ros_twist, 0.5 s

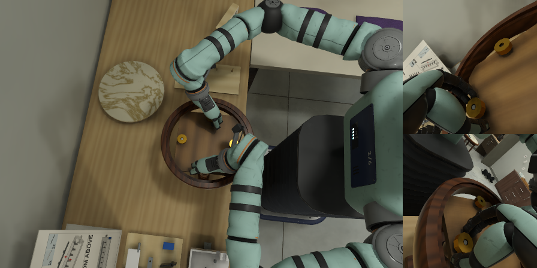R 472 -87 988, 0 1 -100, -65 76 1, 36, tips 12 15 105, 20 63 106, 6 63 105. L 469 68 988, 0 0 -100, -94 -34 0, 36, tips 13 -15 105, 20 -63 105, 5 -63 105. Base. Camera 484 191 1841, 1 -25 -97, -99 -11 2

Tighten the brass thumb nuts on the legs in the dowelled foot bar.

right_twist: {linear: {x: 0.001, y: 0.001, z: 0.000}, angular: {x: 0.00, y: 0.00, z: -0.38}}
right_gripper: {position: 0.007}
right_thumb: {thumb_x: 0.001, thumb_y: 0.014, thumb_z: -0.001}
right_index: {index_x: -0.002, index_y: -0.018, index_z: 0.000}
right_middle: {middle_x: -0.002, middle_y: -0.012, middle_z: 0.001}
left_twist: {linear: {x: 0.000, y: -0.002, z: 0.000}, angular: {x: 0.01, y: 0.00, z: -0.38}}
left_gripper: {position: 0.008}
left_thumb: {thumb_x: 0.000, thumb_y: -0.021, thumb_z: 0.000}
left_index: {index_x: -0.002, index_y: 0.011, index_z: 0.001}
left_middle: {middle_x: 0.000, middle_y: 0.010, middle_z: -0.001}
cmd_vel: {linear: {x: 0.000, y: 0.000}, angular: {z: 0.000}}
